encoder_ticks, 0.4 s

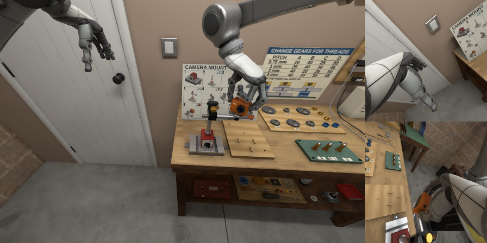R joints 128 46 -119 84 -49 110 -8, 526 -163 254, 0 0 -100, -63 -78 0, 52, tips 13 17 134, 26 86 135, 7 86 136, -11 43 71. L joints 74 68 -24 119 80 -109 58, 586 293 354, 0 0 -100, -100 0 0, 104, tips 9 10 133, 25 -112 135, 7 -113 135, -11 -113 131. Torso joints 647. Base. Camera 141 6 485, 77 4 -64, 5 -100 0
3501,2569,692,3008,1486,3300,1962,52,13,17,134,26,86,135,7,86,136,-11,43,71,2894,2827,1773,3400,2955,803,2712,104,9,10,133,25,-112,135,7,-113,135,-11,-113,131,647,0,0,2048

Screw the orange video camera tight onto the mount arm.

3475,2604,616,2962,1724,3247,2325,35,14,39,130,25,73,134,7,73,133,-11,43,65,2894,2828,1774,3402,2955,803,2713,104,9,10,133,25,-112,135,7,-113,135,-11,-113,131,647,0,0,2048
